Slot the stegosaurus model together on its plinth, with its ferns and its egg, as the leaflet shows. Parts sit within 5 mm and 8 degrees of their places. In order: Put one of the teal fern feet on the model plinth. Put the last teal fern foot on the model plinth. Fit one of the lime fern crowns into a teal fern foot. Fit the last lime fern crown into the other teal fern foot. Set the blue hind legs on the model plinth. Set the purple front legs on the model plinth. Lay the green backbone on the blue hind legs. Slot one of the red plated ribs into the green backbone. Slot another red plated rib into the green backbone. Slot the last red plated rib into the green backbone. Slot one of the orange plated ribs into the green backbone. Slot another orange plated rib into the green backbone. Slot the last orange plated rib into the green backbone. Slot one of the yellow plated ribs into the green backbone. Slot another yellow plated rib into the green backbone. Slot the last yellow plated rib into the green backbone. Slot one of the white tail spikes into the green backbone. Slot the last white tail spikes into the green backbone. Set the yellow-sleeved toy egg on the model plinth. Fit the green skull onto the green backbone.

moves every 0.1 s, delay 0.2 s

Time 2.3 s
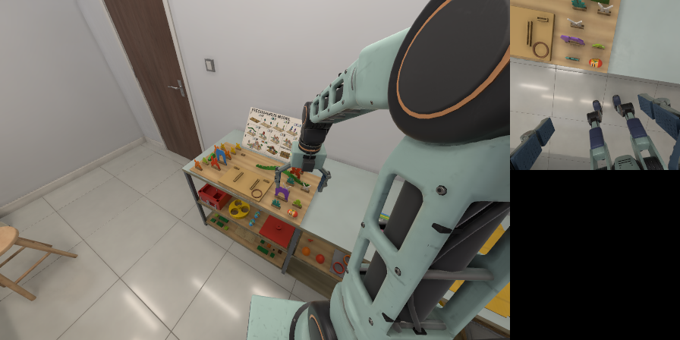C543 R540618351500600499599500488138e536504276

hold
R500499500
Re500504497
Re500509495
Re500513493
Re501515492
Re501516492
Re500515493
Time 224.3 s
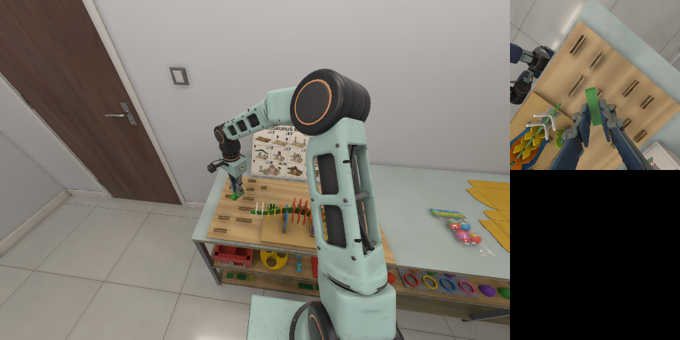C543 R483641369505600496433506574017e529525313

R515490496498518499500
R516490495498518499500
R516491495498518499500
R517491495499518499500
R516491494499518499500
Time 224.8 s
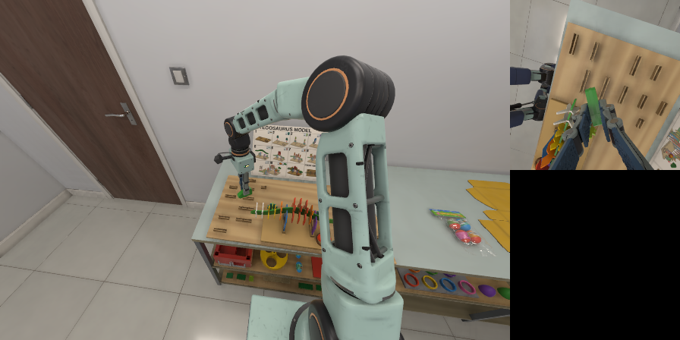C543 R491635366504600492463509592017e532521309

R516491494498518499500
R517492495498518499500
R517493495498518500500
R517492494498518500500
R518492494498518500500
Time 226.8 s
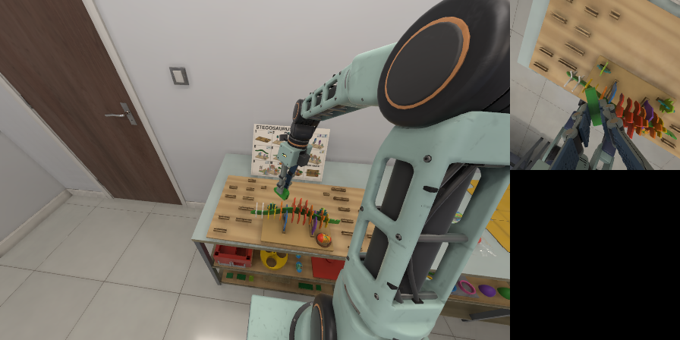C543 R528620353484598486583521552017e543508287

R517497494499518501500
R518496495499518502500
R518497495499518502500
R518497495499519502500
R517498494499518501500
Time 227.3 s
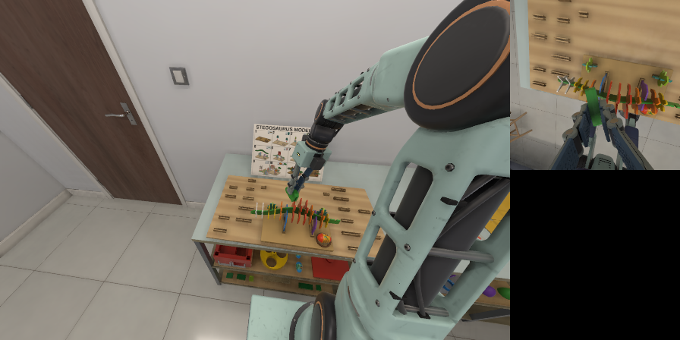C543 R538618351477597491595524521017e545506281

R517498494500518501500
R518498495500519501500
R517498495500518502500
R517499495500518502500
R517500495500518501500
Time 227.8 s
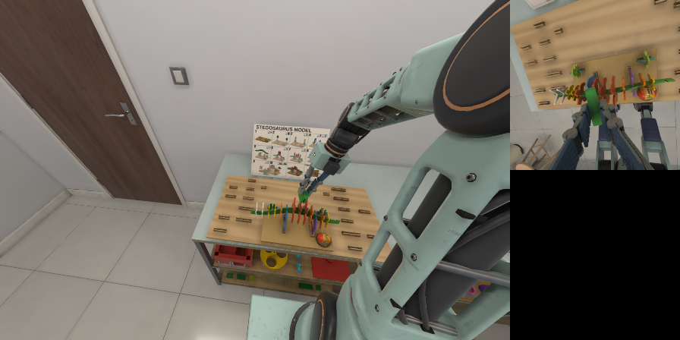C543 R547617348473596500595527487017e545504275

R517500495500518501500
R517500495500518502500
R518500495501518501500
R517501494501518501500
R516502495500518501500
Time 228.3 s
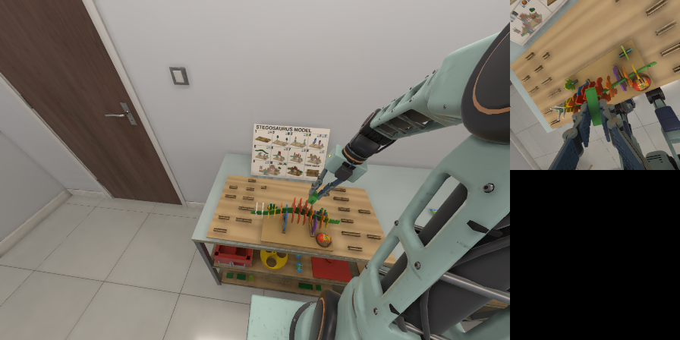C543 R556617345471595510584530455017e545503270

R516502495500518501500
R517502496501518501500
R516503495501518502500
R516504495501518501500
R516505495501519501500
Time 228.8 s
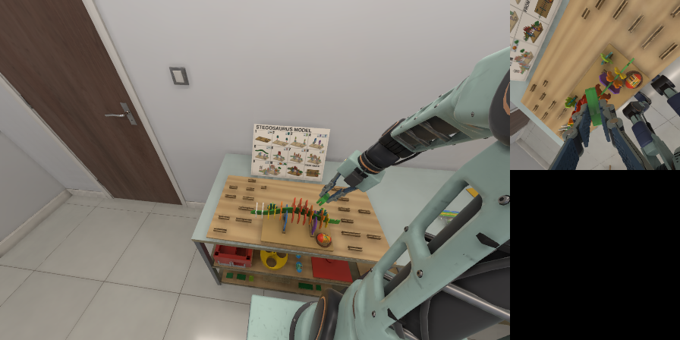C543 R565618342474594521564533430017e545503266

R516505495502519501500
R515506496502518501500
R515506496501518500500
R514507496501518500500
R514509496501519501500
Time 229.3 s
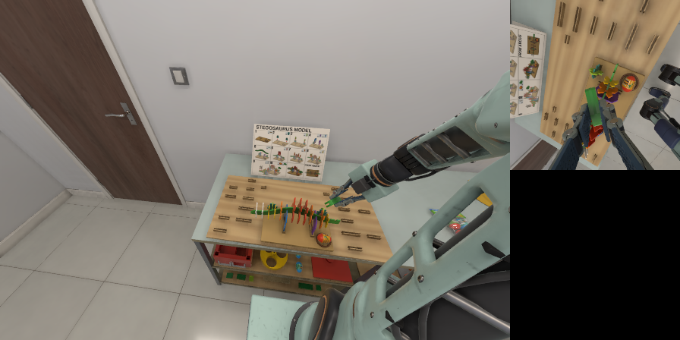C543 R573621340481593531535536414017e544502263

R514510496502518501500
R511508496501514500500
R505504498
hold
R500500500500500500500
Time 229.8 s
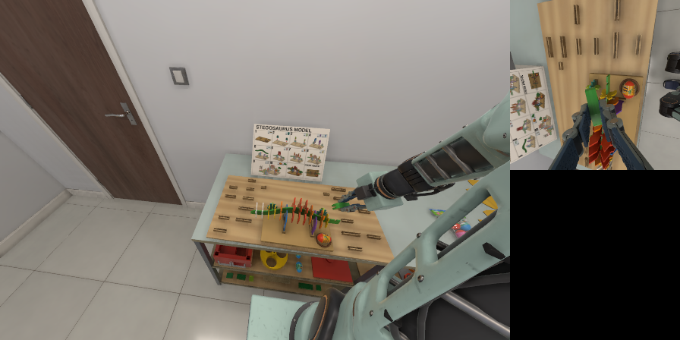C543 R580626338491592537508538408017e544502263

hold
hold
R505506499501508500500
R510512498502515500500
R511517497502517500500
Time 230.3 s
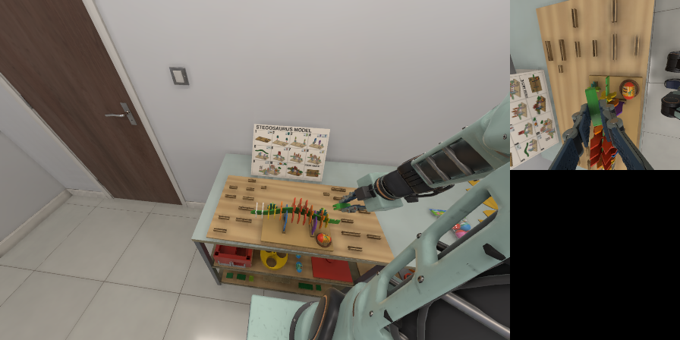C543 R580626338491592537507538408017e544502263

R510520497501515500500
R508525496500509500500
R507528497
R504523498
R502515499
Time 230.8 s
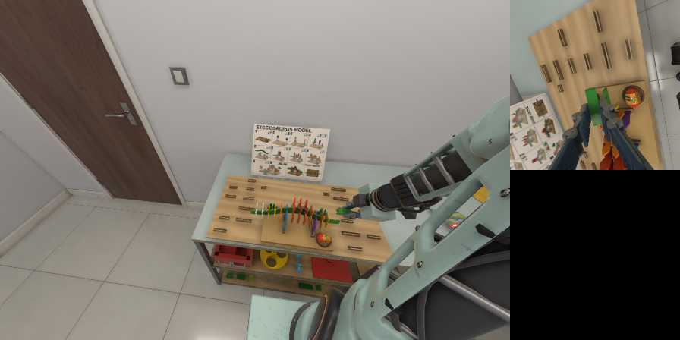C543 R586637336500592540484540410017e550504270

R500507500
R500502500
hold
hold
R500501500
R500503501
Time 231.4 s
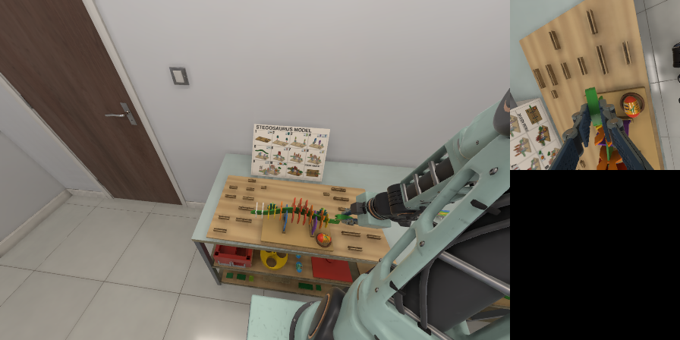C543 R586643336501592540484540410017e553505273

R499505501
R499505501
R500504501500499500500
R500504501
R499505501
